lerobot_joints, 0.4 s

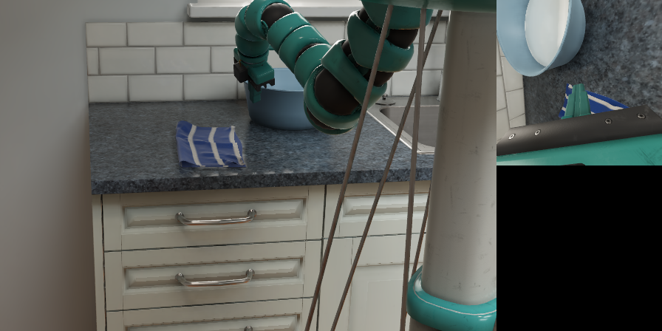R joints -6 13 37 18 39 -33 95, 634 -587 106, 24 -46 -86, -84 35 -42, 0. Torso joints 756. Camera -407 998 591, 52 -79 -33, -83 -56 3
{"j1.pos": -5.6, "j2.pos": 12.8, "j3.pos": 36.7, "j4.pos": 18.3, "j5.pos": 39.3, "j6.pos": -33.1, "j7.pos": 95.1, "grip.pos": 0, "t1.pos": 756.3}

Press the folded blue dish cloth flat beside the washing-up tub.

{"j1.pos": -2.2, "j2.pos": 17.8, "j3.pos": 24.9, "j4.pos": 13.5, "j5.pos": 11.4, "j6.pos": -29.7, "j7.pos": 85.7, "grip.pos": 0, "t1.pos": 756.0}
